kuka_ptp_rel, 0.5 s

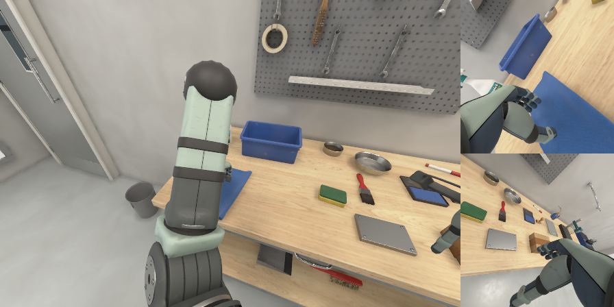R joints 140 -7 67 74 70 -20 -9, 529 55 266, 0 0 -100, 100 0 0, 81, tips 13 -10 103, 18 89 104, 3 90 105, -11 90 102. L joints 154 27 -70 125 -34 13 -27, 293 555 61, 0 1 -100, -80 -60 -1, 50, tips 13 -8 105, 18 -70 105, 3 -71 105, -10 -71 103. Torso joints 736. Camera 91 81 583, 35 72 -60, 90 -43 0

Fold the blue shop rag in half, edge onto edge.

R: PTP_REL {A1 0.03, A2 0.22, A3 0.06, A4 0.27, A5 -0.01, A6 0.10, A7 0.07}
L: PTP_REL {A1 -4.79, A2 7.75, A3 4.64, A4 -1.83, A5 0.71, A6 6.82, A7 -2.40}
L: GRIP(50.0)
